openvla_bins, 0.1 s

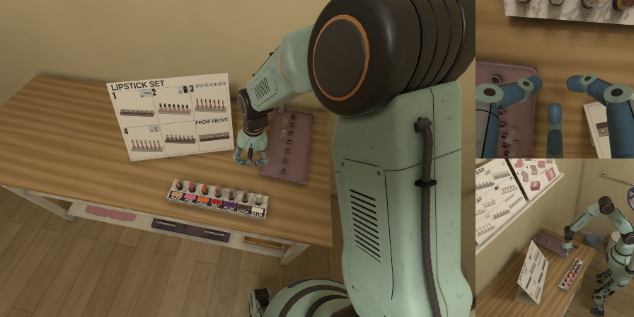R 43 2 743, 0 56 83, -79 -51 34, 33, tips 0 -25 146, 21 12 146, -21 12 146. Base. Head -3 56. Camera 746, 0 -56 -83

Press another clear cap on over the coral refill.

140 120 133 128 127 126 60 128 128 128 128 128 128 128 128 128 128 128 128 128 128
